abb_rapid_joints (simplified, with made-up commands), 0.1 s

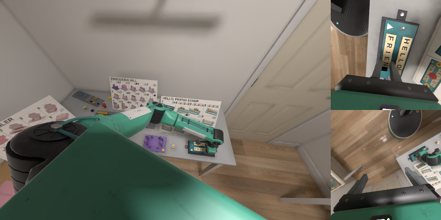R joints 48 77 -25 127 -83 115 -134, 407 -412 494, 0 0 -100, 0 100 0, 110. L joints 54 3 -96 74 57 -73 8, 486 -91 42, -1 -1 -100, 93 36 -1, 23. Torso joints 841. Base. Head 29 52. Camera 121 33 825, 54 30 -78, 48 -88 0
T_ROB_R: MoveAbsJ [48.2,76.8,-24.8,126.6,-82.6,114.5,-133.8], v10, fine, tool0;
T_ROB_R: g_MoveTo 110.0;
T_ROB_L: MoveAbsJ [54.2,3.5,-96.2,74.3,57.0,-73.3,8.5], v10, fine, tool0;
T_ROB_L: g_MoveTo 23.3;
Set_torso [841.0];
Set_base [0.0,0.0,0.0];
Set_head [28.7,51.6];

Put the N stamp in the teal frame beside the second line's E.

T_ROB_R: MoveAbsJ [48.2,76.7,-24.8,126.6,-82.6,114.6,-133.7], v10, fine, tool0;
T_ROB_L: MoveAbsJ [54.1,3.5,-96.3,74.2,57.0,-73.3,8.3], v20, fine, tool0;
T_ROB_L: g_MoveTo 38.3;
Set_base [-0.1,-0.1,0.0];
